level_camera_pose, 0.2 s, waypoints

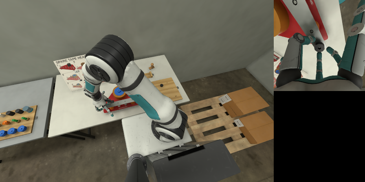R -266 793 304, 1 100 0, -90 1 -43, 47, tips 0 -32 147, 113 -37 129, 18 26 147, -18 25 147, -113 -37 129. Base. Head -15 61. Camera 1776, 0 87 49, 100 0 0
R433698326501600500410501457047t500500500i500500500m500500500r500500500l500500500 B500500500 E500500

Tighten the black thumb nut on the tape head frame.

R433698326501600500411501454047
